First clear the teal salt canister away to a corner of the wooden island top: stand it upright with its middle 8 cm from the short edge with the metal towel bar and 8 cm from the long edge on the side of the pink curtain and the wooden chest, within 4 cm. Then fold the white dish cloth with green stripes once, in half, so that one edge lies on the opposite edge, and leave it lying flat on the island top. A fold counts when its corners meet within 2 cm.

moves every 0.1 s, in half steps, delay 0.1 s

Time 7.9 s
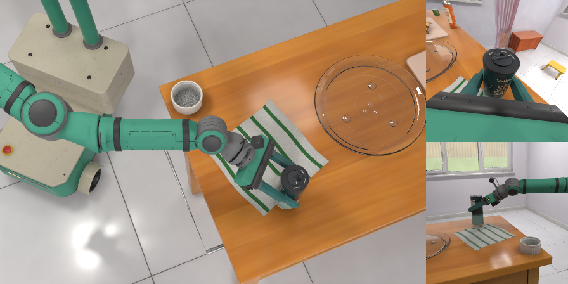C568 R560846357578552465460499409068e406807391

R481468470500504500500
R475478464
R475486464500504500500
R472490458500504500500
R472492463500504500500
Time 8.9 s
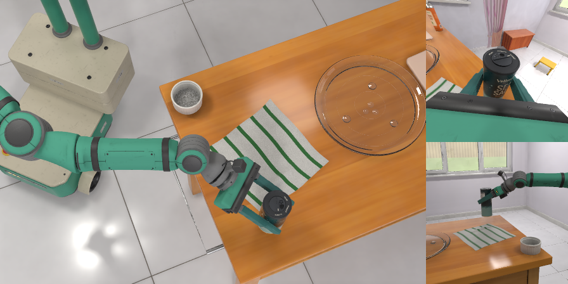C568 R547841337576552460453500412068e394806377

R469506462500504500500
R470506464500504500500
R473510465500504500500
R475518468500504500500
R482526476500504500500
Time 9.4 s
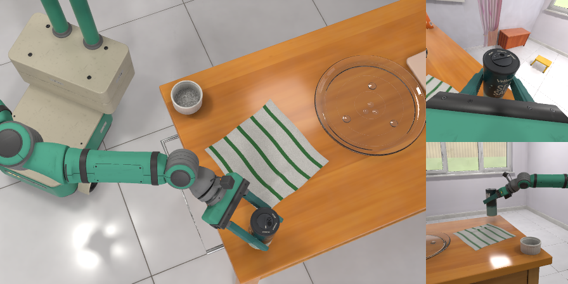C568 R539845327574552457450499413068e389808372

R491528489
R496524498
R497516499
R497512499
R498510501
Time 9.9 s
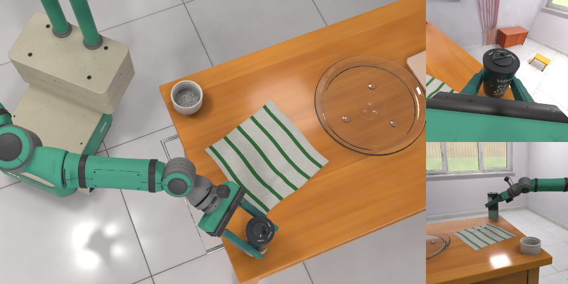C568 R538851325574552456449499414068e388812372

R500506500
R501504502
hold
hold
R498500501
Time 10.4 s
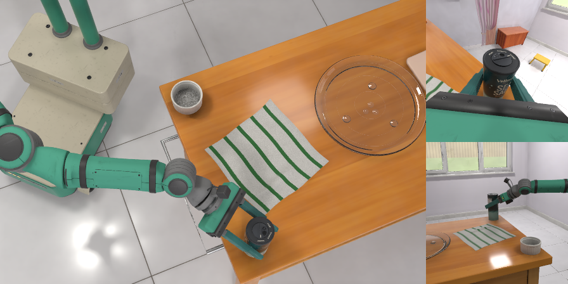C568 R538853325574551456449499414068e388813373

hold
R500502500500500500537
hold
hold
hold
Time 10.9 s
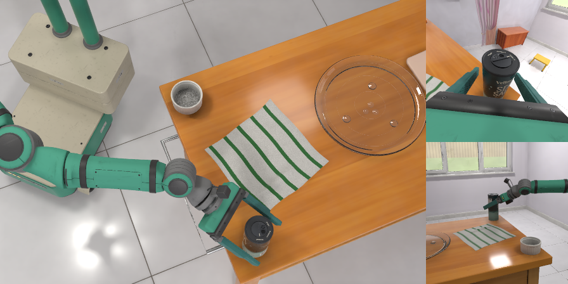C568 R538853325574551456449499414105e388813373

R498500501
R491496505
R484488509
R475480512
R466474517
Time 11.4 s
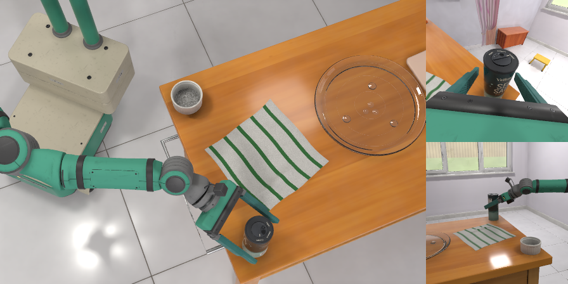C568 R535851327574551456449499414105e384813369

R460468523
R457464526
R454462528
R451462528e453488469
R456466525
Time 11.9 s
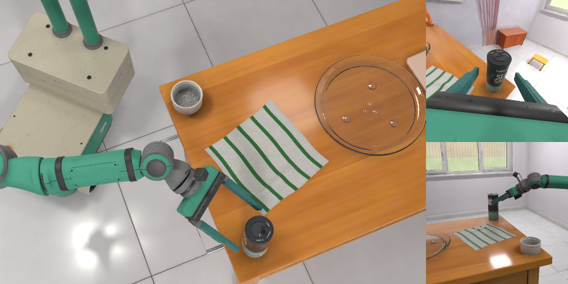C568 R523841334574551456449499414105e372812361

R465472520
R475480517
R481484511
R490492506
hold
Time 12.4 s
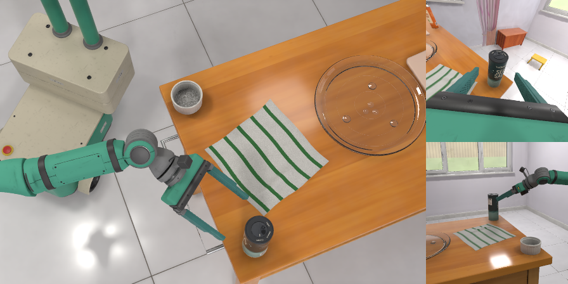C568 R517836338574551456449499414105e366811357

hold
hold
R504498511500500500492
R509500525501502502484
R515502539
R520504551503504501492
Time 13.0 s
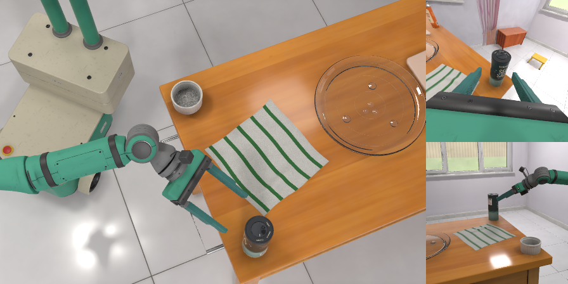C568 R519836342573552456449499414089e369811359

R525506564
R530508573501504502492e548496528
R532512576502506503500
R533512575502506503492
R532514574502504503500
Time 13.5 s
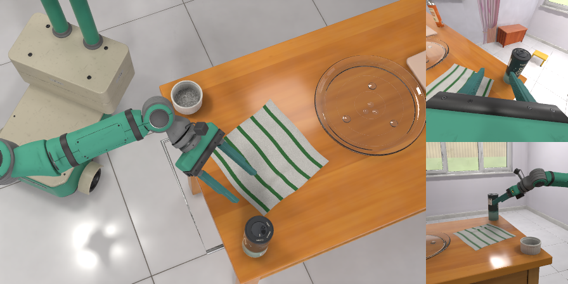C568 R526839361570554454445500417065e381811367

R534516573502504503492
R538520571502504503500
R542524570502504503492e558488550
R543526568502506503500e559476552
R543528563502506503491e557468553
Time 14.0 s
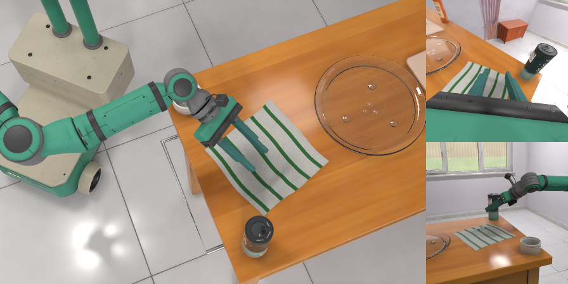C568 R536845380566557452442499419049e396809380

R543530560502504503500e556478558
R546532561502504503500e555482565
R549536562504504502500e558482573
R550538556504504502500
R548542549502504503500
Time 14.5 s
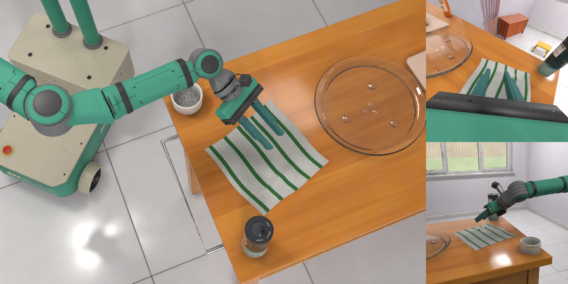C568 R548854396562560450438499421040e411805398

R547546547502504503500
R542542538
R536538528503502501500e534500580
R530532517e526496570
R523520512
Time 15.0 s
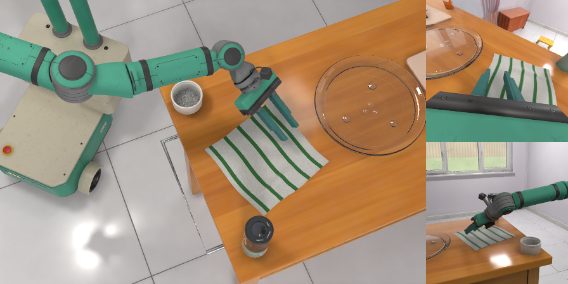C568 R559865405560562450436499423040e420807421

R510512506501500502500
R503502505
hold
R500500500
hold
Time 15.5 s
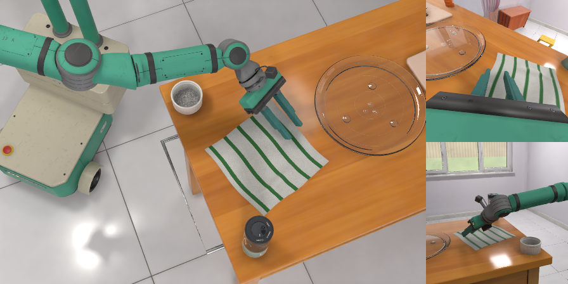C568 R560866406559563450436499423040e422807426

R499500498
R499502498
R502510499
R504518500
R504520500
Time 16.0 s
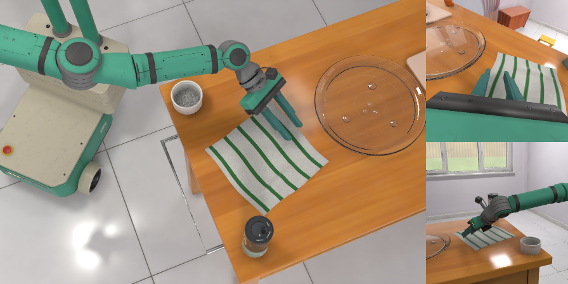C568 R561868406559563450436499423040e422808428

R502518499
R500514500
R499512498
R501510497
R502508499
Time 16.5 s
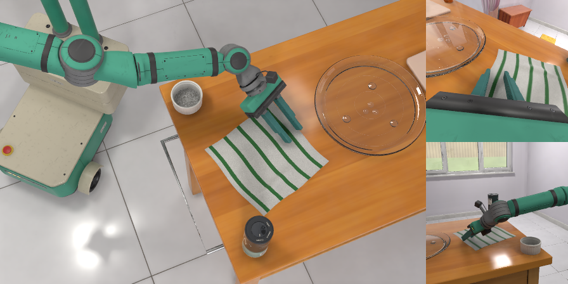C568 R561872406559563450436499423040e422810431

hold
hold
R497504499500500500500
hold
hold
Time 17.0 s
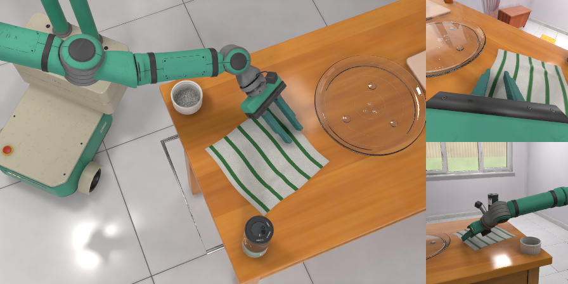C568 R561872406560563450436500423040e422811431

R498504501500500500495
hold
hold
R499506498501500502500
R499506498501500502495
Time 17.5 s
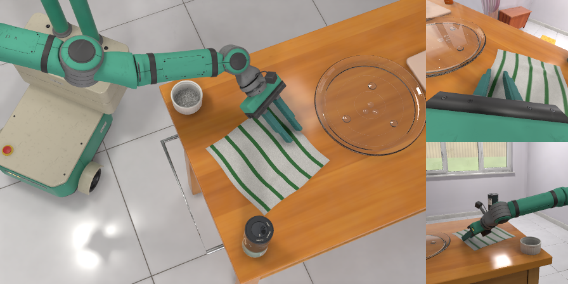C568 R561872406560562450436500423035e422811431

hold
R497504499
R497504499501500502495
hold
hold
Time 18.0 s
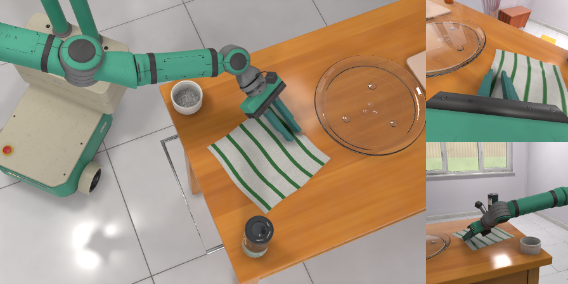C568 R561872406560563450436500423025e422811430

hold
R497504499500500500495
hold
hold
hold
R500506500501500502495
